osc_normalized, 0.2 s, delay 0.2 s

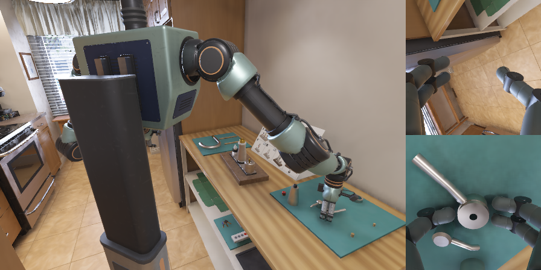R 338 -600 876, 0 0 -100, -98 17 0, 42, tips 0 -30 129, 12 29 130, -12 29 131. L 459 327 1035, 69 13 -72, -71 -8 -70, 60, tips 0 39 145, 12 -38 147, -12 -38 146. Base. Camera -434 -426 1498, 84 40 -37, 42 -91 -5

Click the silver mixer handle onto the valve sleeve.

[0.001, -0.003, -0.003, 0.003, 0.001, 0.000, 0.34, 0.000, 0.000, 0.000, 0.000, 0.000, 0.000, 0.000, 0.000, 0.000, 0.000, 0.000, 0.000, 0.000, 0.000, 0.000, 0.05, 0.000, 0.000, 0.000, 0.000, 0.000, 0.000, 0.000, 0.000, 0.000, 0.000, 0.000, 0.000]
